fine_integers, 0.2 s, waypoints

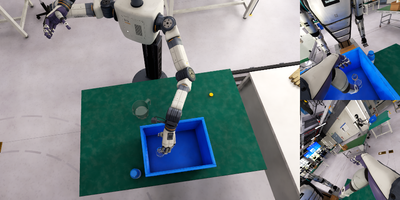R 491 -226 671, 71 66 -24, 67 -74 -4, 96, tips 15 -12 123, 21 106 124, 4 106 125, -13 107 122, -28 104 102. L 745 453 302, 18 -31 -93, -86 -51 0, 71, tips 15 -3 125, 21 -89 126, 4 -90 125, -13 -90 122, -28 -91 109. Camera 901 525 1350, -33 -21 -92, -41 91 -6
49054,-22583,67102,-20271,-7522,-15581,9600,1495,-1194,12310,2112,10564,12424,394,10624,12531,-1255,10668,12163,-2815,10436,10223,74524,45335,30244,25336,-14441,4728,7110,1545,-340,12472,2113,-8938,12567,415,-8964,12528,-1263,-8993,12193,-2777,-9112,10857

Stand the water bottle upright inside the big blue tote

48994,-22517,67127,-20276,-7525,-15584,9600,1493,-1193,12310,2112,10562,12425,393,10622,12532,-1256,10666,12164,-2815,10434,10224,70828,44049,31945,25269,-14442,4691,7101,1551,-292,12463,2115,-8913,12569,413,-9048,12521,-1259,-9008,12193,-2807,-9167,10836
